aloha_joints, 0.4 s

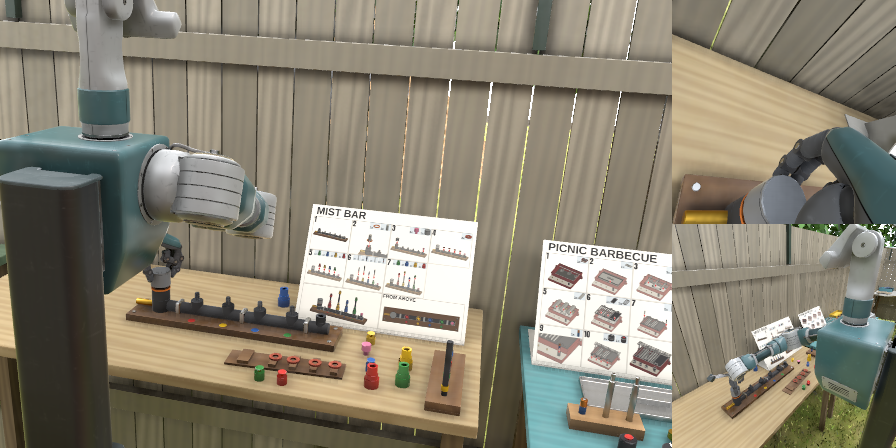R joints 67 -4 -92 80 33 -99 110, 525 160 113, 0 1 -100, 89 -45 0, 40, tips 16 19 124, 24 74 125, 6 73 125, -11 43 56, -22 42 51. Torso joints 821. Base. Camera -869 -568 745, 93 20 -30, 22 -97 5
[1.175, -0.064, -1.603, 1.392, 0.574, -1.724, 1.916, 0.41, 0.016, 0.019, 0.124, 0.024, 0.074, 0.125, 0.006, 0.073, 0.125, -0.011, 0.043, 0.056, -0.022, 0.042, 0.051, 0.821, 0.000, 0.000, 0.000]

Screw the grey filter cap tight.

[1.165, -0.086, -1.595, 1.365, 0.570, -1.764, 1.956, 0.42, 0.016, 0.018, 0.124, 0.024, 0.075, 0.125, 0.006, 0.074, 0.125, -0.011, 0.043, 0.055, -0.021, 0.042, 0.051, 0.821, 0.000, 0.000, 0.000]
